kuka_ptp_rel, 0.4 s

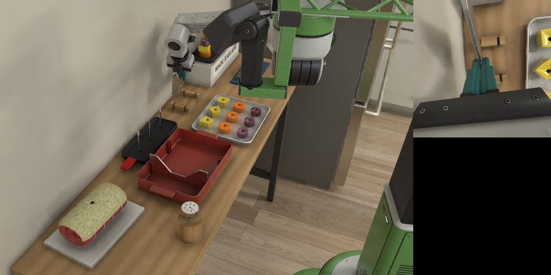R joints 85 83 -103 68 -118 71 93, 700 -528 1015, -2 -43 -90, -98 18 -7, 5. Torso joints 578. Base. Camera 452 1016 1903, 8 -79 -61, -99 -11 2

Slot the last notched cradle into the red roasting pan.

PTP_REL {A1 5.81, A2 2.17, A3 -3.04, A4 18.31, A5 -2.01, A6 -1.68, A7 -2.58}
GRIP(0.0)
